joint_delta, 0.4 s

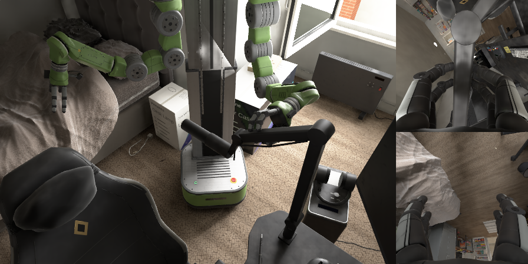R joints 71 -1 72 60 128 138 36, 259 -688 1110, 14 -37 -92, 93 36 0, 126, tips 18 -74 147, 18 74 147, -18 74 147, -18 -74 147. L joints 12 1 36 90 93 -85 -58, 634 90 1216, 64 -76 -8, 40 42 -82, 27, tips 18 23 146, 18 -20 146, -18 -21 146, -18 22 146. Torso joints 771. Camera 1249 -104 1879, -70 1 -72, 5 100 -4

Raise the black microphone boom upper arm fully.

R509499499501507500495500 L490479534527494497593485t500475490i500531485m500532484r500465483
